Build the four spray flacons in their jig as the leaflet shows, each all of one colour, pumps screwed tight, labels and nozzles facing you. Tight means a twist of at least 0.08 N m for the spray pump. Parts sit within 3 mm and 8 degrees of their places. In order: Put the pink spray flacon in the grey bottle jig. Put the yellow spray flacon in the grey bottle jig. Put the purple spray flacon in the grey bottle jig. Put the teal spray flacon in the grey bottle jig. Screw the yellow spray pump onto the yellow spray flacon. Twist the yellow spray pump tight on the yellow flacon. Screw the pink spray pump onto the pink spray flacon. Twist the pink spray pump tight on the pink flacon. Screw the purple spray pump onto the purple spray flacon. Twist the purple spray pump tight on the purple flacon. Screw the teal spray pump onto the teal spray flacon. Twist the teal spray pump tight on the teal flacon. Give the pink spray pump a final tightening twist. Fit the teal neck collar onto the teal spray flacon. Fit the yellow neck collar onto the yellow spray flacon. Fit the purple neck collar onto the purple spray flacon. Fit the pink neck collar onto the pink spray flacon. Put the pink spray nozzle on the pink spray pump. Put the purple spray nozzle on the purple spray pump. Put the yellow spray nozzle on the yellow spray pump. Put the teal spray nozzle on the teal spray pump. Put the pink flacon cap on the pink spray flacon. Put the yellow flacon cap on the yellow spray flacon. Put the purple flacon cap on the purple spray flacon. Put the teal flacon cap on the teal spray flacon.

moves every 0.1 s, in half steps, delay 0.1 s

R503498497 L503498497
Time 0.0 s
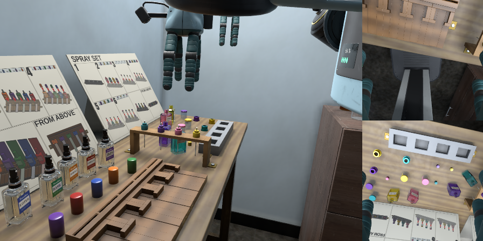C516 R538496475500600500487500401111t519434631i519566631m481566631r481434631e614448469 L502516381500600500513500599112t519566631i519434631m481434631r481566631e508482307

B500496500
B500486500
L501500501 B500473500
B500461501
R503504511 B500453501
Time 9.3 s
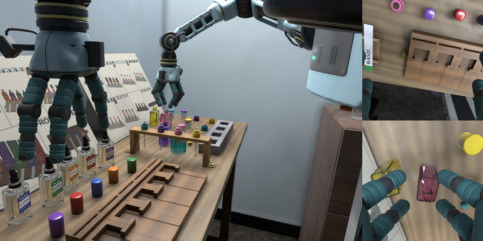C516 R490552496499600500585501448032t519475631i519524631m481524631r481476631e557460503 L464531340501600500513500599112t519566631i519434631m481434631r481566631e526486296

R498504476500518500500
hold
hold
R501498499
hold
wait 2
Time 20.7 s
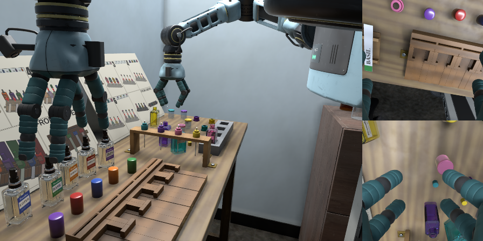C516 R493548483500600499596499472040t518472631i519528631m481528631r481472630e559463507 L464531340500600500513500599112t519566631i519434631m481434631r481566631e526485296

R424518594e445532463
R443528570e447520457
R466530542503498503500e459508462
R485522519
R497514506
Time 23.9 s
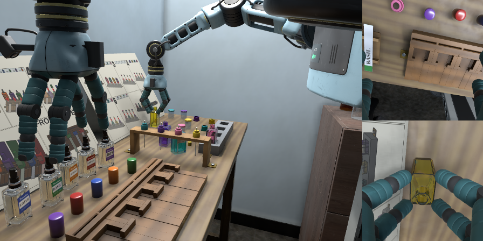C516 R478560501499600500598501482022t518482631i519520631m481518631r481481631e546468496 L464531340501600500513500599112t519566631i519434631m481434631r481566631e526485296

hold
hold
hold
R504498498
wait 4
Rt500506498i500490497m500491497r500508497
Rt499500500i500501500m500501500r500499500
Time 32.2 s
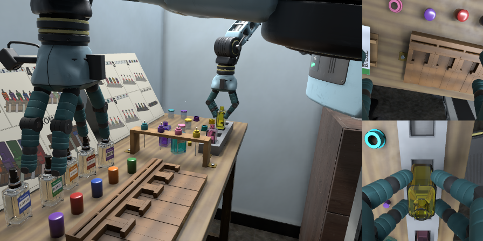C516 R538555476499600500595501468016t519483630i519516630m481518631r481480630e588452510 L464535340501600500513500599112t519566631i519434631m481434631r481566631e526490296

R501518501
R501518501
R501518501t499511496i501481492m501476489r501525489
R503516500
R503516500
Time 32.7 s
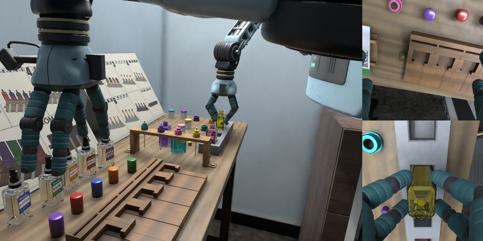C516 R538559476499600500595501468016t519483630i519516630m481518631r481480630e585453511 L464535340501600500513500599112t519566631i519434631m481434631r481566631e526490296

R503516500
R503512500
Ri501482492m501476489r501525489
hold
Ri501482492m501476489r501524489
hold
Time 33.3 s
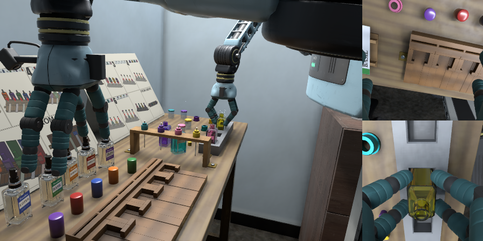C516 R538561476499600500595501468016t519483630i519516630m481518631r481480630e583454511 L464535340501600500513500599112t519566631i519434631m481434631r481566631e526490296

hold
R503500500t500506499i501491497m501488496r501513496
R503498500t500499500i500499500m500499500r500500501
Rt500498500i500502500m500502500r500498500
Rt500496500i500504500m500504500r500496500
Rt500493500i500509500m500508500r500493500
Rt500491501i500511500m500509500r500493500
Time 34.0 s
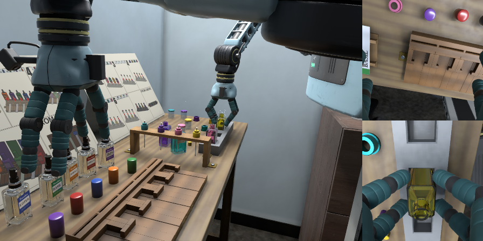C516 R538561477499600500595501468022t519480630i519519631m481520631r481477631e583454511 L464535340501600500513500599112t519566631i519434631m481434631r481566631e526490296

Rt500494501i500508500m500506500r500497500
Ri500504500r500499500
R500492500
R500478500
R501460501
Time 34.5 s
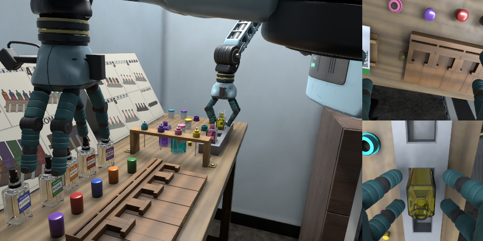C516 R538561476499600500595501468040t519472631i519528631m481528631r481472631e584454511 L464535340501600500513500599112t519566631i519434631m481434631r481566631e526490296

R503442500
R499428499
R491418498
R483412495500498500500
R473408494
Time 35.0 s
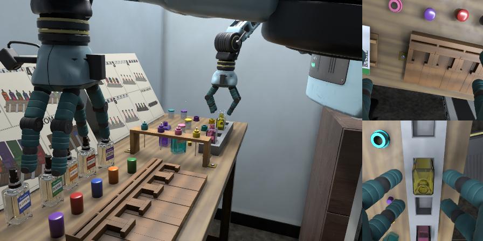C516 R538550476498600500595502468040t519472631i519528631m481528631r481472631e592451510 L464535340501600500513500599112t519566631i519434631m481434631r481566631e526490296

R467414494500496500500
R469428493
R476450494
R487472496
hold
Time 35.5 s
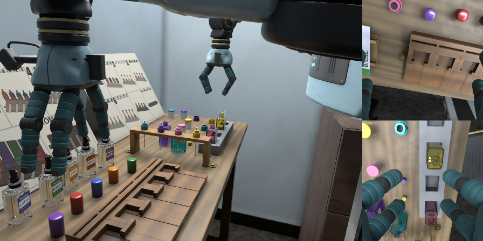C516 R532534475498600500595502469040t519472631i519528631m481528631r481472631e595448508 L464535340501600500513500599112t519566631i519434631m481434631r481566631e526490296

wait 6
R503500500
hold
hold
R501500501
R498498509499504501500
R491492522496510504500
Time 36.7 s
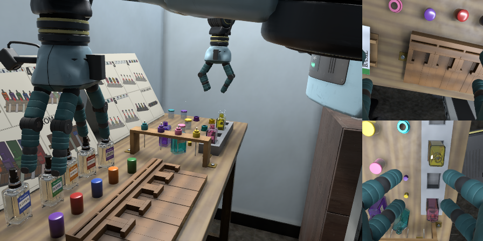C516 R531532475498600500595501469040t519472631i519528631m481528631r481472631e594448508 L464535340501600500513500599112t519566631i519434631m481434631r481566631e526490296

R486488539492520509500e531534526
R482488554486528512500e543560539
R477494563479534514500e547588549
R474506563475536512500e542612552
R468522552469534510500e526636551
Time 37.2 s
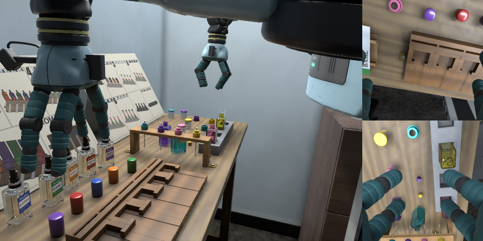C516 R528531483492599493590504456040t519472631i519528631m481528631r481472631e601456514 L464535340501600500513500599112t519566631i519434631m481434631r481566631e526490296

R462540530468528506500e502654545
R450554498467518500500
R436564460472506495500e427666520
R425562425478492491500e391650500
R417552393488480489500e361622480
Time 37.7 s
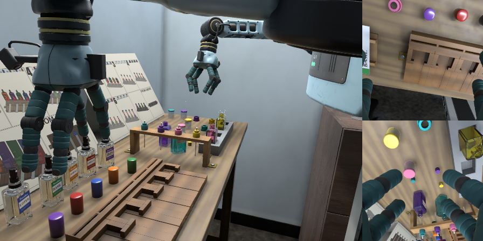C516 R519538488486595472580495441040t519472631i519528631m481528631r481472631e600486522 L464535340500600500513500599112t519566631i519434631m481434631r481566631e526489296

R413536373502470489500e337582461
R417520366517464491500e331544444
R426504374528464496500e337510434
R435492388537466499500e354482428
R445482409541470503500e374464427
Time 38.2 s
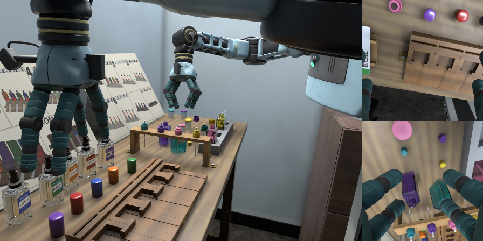C516 R502546465499596471589488457040t519472631i519528631m481528631r481472631e570503515 L464535340500600500513500599112t519566631i519434631m481434631r481566631e526489296

R455476431541474505500e398456433
R466476452536480509500
R476480470526486507500e449468458
R488486483517494505500
hold
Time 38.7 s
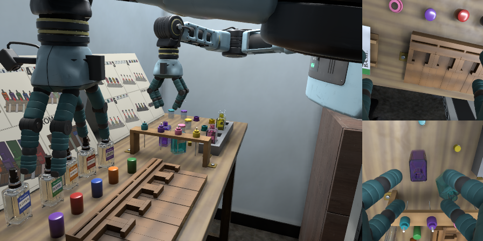C516 R492543452501600497596499472040t519472631i519528631m481528631r481472631e550496503 L464535340501600500513500599112t519566631i519434631m481434631r481566631e526490296

R500498497
hold
hold
hold
R503510500
R503522500
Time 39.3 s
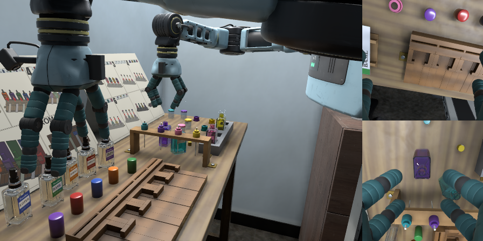C516 R491542451500600501596501472040t519472631i519528631m481528631r481472631e548495501 L464535340501600500513500599112t519566631i519434631m481434631r481566631e526490296

R504538501
R503550503
R503548503
R501542501
hold
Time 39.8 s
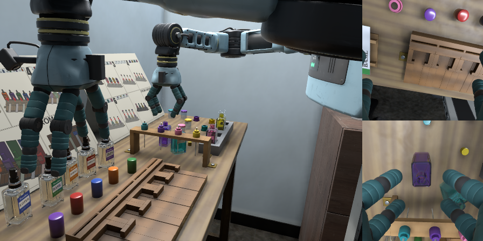C516 R491550451500600501596500472040t519472631i519528631m481528631r481472631e549498501 L464535340501600500513500599112t519566631i519434631m481434631r481566631e526490296

R503512500
hold
hold
hold
R500504500500498500500
R499510499
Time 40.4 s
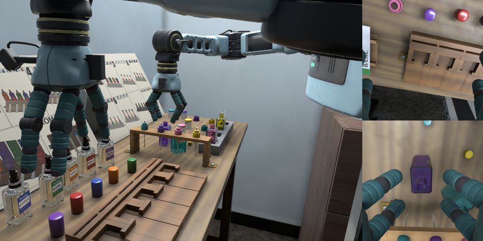C516 R491553451500600501596501472040t519472631i519528631m481528631r481472631e549499501 L464535340501600500513500599112t519566631i519434631m481434631r481566631e526490296

R499520499
R497528500
R499536501
R500540500
R503538500
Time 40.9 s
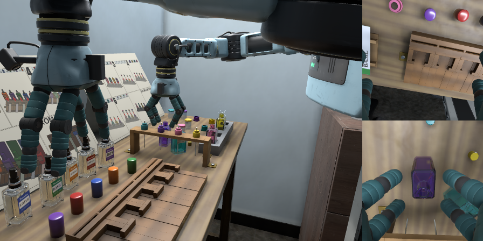C516 R490557451500600501596500473040t519472631i519528631m481528631r481472631e548501501 L464535340501600500513500599112t519566631i519434631m481434631r481566631e526490296

R503530500
hold
R503508500
hold
hold
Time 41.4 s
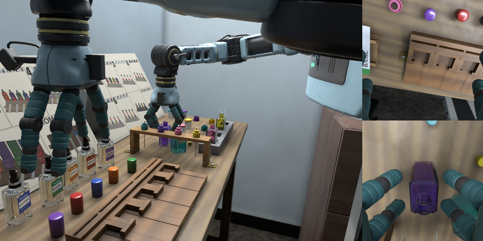C516 R490563451500600501596500473040t519472631i519528631m481528631r481472631e549503500 L464535340501600500513500599112t519566631i519434631m481434631r481566631e526490296

hold
Rt500505500i500496500m500495500r500505500
hold
Rt500505500i500496500m500495500r500505500
Rt500505500i500496500m500495500r500505500
Rt500505500i500496500m500495500r500505500
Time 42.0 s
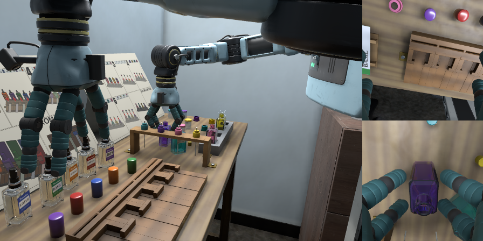C516 R490563451500600501596500473032t519477631i519525631m481524631r481476631e549503500 L464535340501600500513500599112t519566631i519434631m481434631r481566631e526490296

Rt499505500i500496500m500495500r500505500
Rt499505500i500496500m500495500r500505500
Rt500503499m500496499r500503499
Rt500508496i500487496m500487495r500512495
Rt500514494i500478492m500478491r500521491
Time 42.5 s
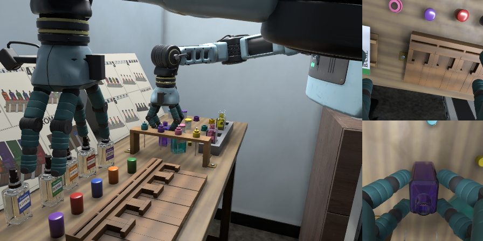C516 R490563451500600501596501473024t518481632i519522631m481521632r481480631e549503500 L464535340501600500513500599112t519566631i519434631m481434631r481566631e526490296

Rt500516494i500475490m500476489r500523490
hold
hold
R503486500t500510497i500483494m500485495r500514495
R503474500
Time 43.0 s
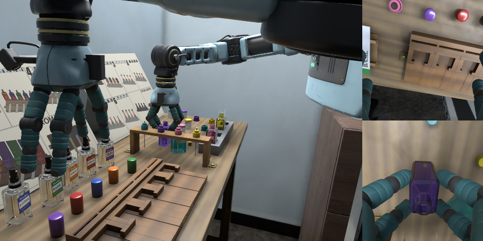C516 R490563451500600501596500473022t519483630i519521631m481518630r481483630e549503500 L464535340501600500513500599112t519566631i519434631m481434631r481566631e526490296

R503454503
R506440508m500485494
R521438527t499511496i500482493m500484494r500515494
R543444551t499513495i500479491m500481492r500518492
R562464574499502499500t499514494i500477490m500479491r500520491
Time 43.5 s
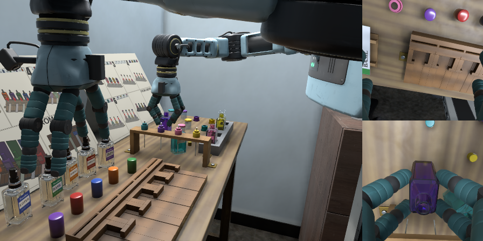C516 R491555452499600501596501473022t519482631i519521631m481518631r481483630e550500502 L464535340501600500513500599112t519566631i519434631m481434631r481566631e526490296

R576480592500504500500t500515494i500476490m500478490r500521491
R583490601
R589492604500504500500
R590494605500504497500
R589494604500504497500
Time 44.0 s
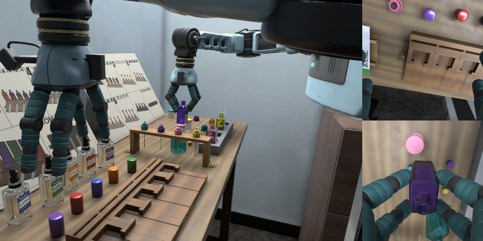C516 R506550470498600500596502471022t520483630i519521631m481518630r481483630e568496515 L464535340501600500513500599112t519566631i519434631m481434631r481566631e526490296

R589494601
R590494594501504499500
R598498577
R603498557
R606502533500502497500
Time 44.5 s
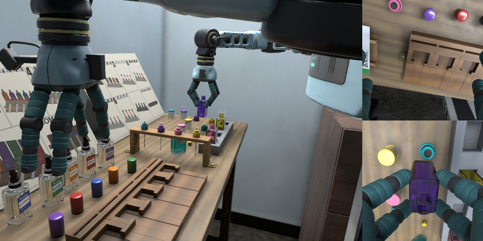C516 R524549489498600500595501469022t520483630i519521631m481517630r481484630e594491522 L464535340501600500513500599112t519566631i519434631m481434631r481566631e526490296

R601504514
R581514504
R558524499e549492491
R532528497
R515522498t499514494i500475489m500480491r500519492
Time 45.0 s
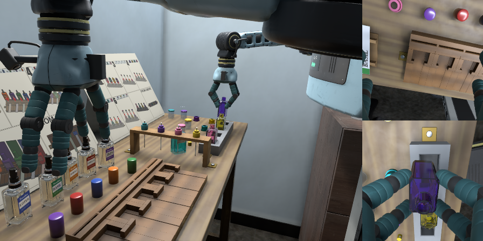C516 R542551493499600500595501468022t520483630i519521631m481517630r481484630e613486520 L464535340501600500513500599112t519566631i519434631m481434631r481566631e526490296

R507514498
hold
hold
hold
R500504497500498500500
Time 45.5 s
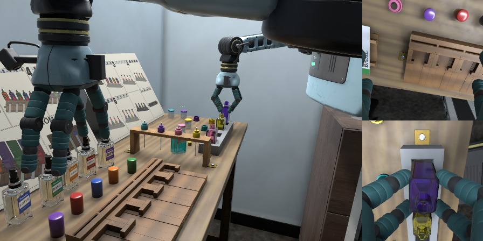C516 R544554493500600500595500468022t519482630i519520631m481517630r481484630e615486520 L464535340501600500513500599112t519566631i519434631m481434631r481566631e526489296

R500510494500494500500
R500516494
R501518496
R501518496
R503520497
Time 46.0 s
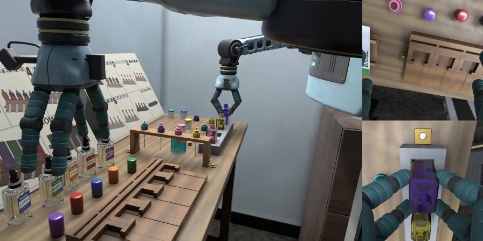C516 R544557492500600500596500470022t519482630i519520631m481517630r481484630e614486520 L464535340501600500513500599112t519566631i519434631m481434631r481566631e526489296

R501520499
R501520499
R501520499
R501518499
R500512500
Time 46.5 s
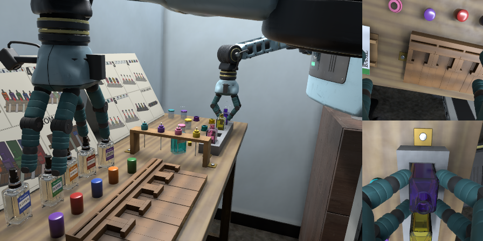C516 R544561492500600500596500470022t519482630i519520631m481517630r481484630e612487520 L464535340501600500513500599112t519566631i519434631m481434631r481566631e526489296

hold
hold
Rt499514495m501481492
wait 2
R501504499t500507498i500487496m500490497r500509497
R501502499t501500500i500501500m500501500r500499500
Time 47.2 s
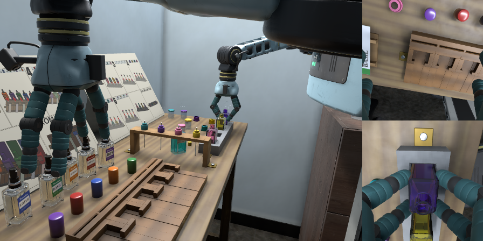C516 R544562492500600500595500470022t519482630i519520630m481517630r481484630e612487521 L464535340501600500513500599112t519566631i519434631m481434631r481566631e526489296

Rt500498500i500502500m500502500r500498500
Rt500496500i500504500m500504500r500496500
Rt499493500i500506500m500507500r500492500
Rt499493500i500506500m500508500r500491500
R503498500t499496501i500503501m500506501r500494501
Rr500497501
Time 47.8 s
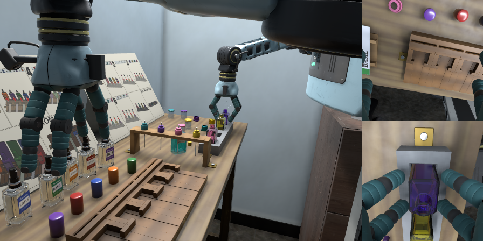C516 R544562492500600500596500470037t519474630i519527631m481525630r481475630e612487521 L464535340501600500513500599112t519566631i519434631m481434631r481566631e526489296

hold
R501496499i500499500
R501484499
R501468499
R501448499
R498432496t500499500
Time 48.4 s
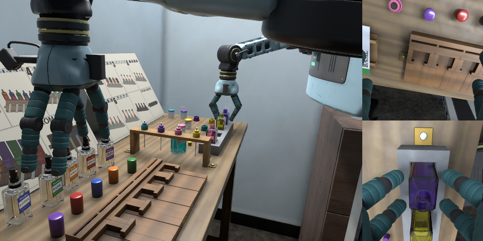C516 R544560492500600500596500470037t518473631i519527631m481527631r481473631e612487520 L464535340501600500513500599112t519566631i519434631m481434631r481566631e526489296

R486428479
R472432460500502500500
R452452434
R436472413
R427488400
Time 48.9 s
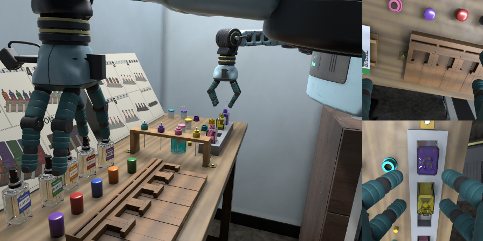C516 R540547487499600500595501470038t518473631i519527631m481527631r481473631e608487521 L464535340500600500513500599112t519566631i519434631m481434631r481566631e526489296

R424496397500502500500
R425498393
R426500391
R425500390e361520450
R424498391
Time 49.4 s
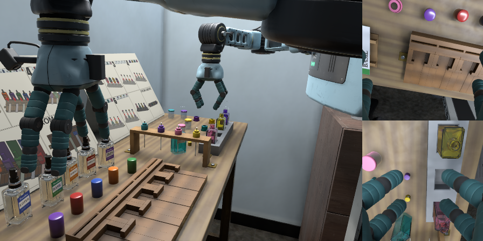C516 R524546466500600501595500469038t518473631i519527631m481527631r481473631e578494519 L464535340500600500513500599112t519566631i519434631m481434631r481566631e526489296

R424496391500502503500
R425498395
R437508409
R452518428
R470522456
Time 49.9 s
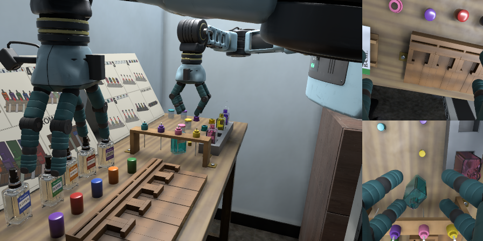C516 R508546445501600501595500468038t518473631i519527631m481527631r481473631e553497506 L464535340501600500513500599112t519566631i519434631m481434631r481566631e526490296

R485522481
hold
hold
R501502501
hold
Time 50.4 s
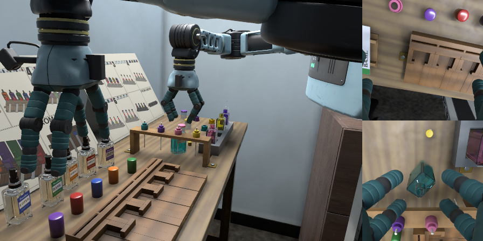C516 R503549440500600501595500468038t518473631i519527631m481527631r481473631e548499501 L464535340501600500513500599112t519566631i519434631m481434631r481566631e526490296

hold
R500504503t500502500i500497500m500498500r500503500
R500508506t500507498i500489497m500490497r500511497
R499516507t500502499i500497499m500497499r500503499
R499522507t500508498i500489497m500489497r500511497
R500528506t500501501i500501501m500501501r500498501
